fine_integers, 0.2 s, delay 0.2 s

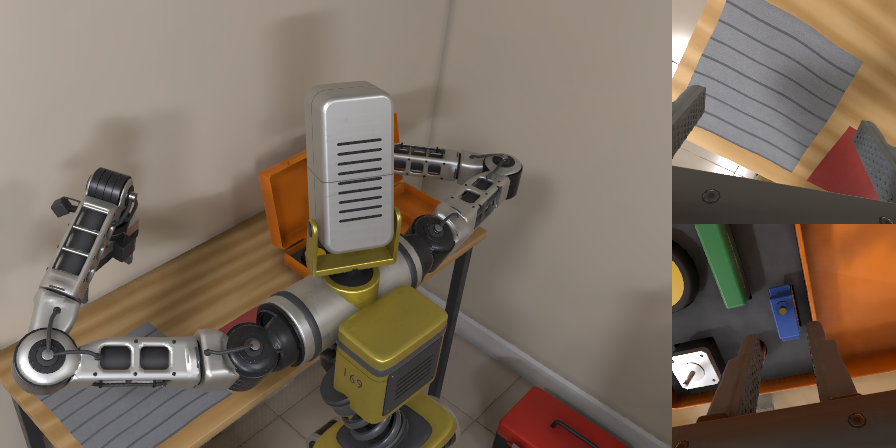R 335 -359 94, 0 0 -100, 4 -100 0, 33. L 370 286 288, 19 7 -98, 34 -94 0, 110. Base. Camera -605 719 1208, 55 -57 -61, -69 -72 6
33454,-35936,9418,-31376,-621,-34,3316,36961,28578,28812,-30405,-5399,-3167,11000,0,0,0

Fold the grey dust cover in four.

33490,-33892,13048,-31324,-2378,13,3766,36991,28578,28838,-30405,-5399,-3166,11000,-25,0,0
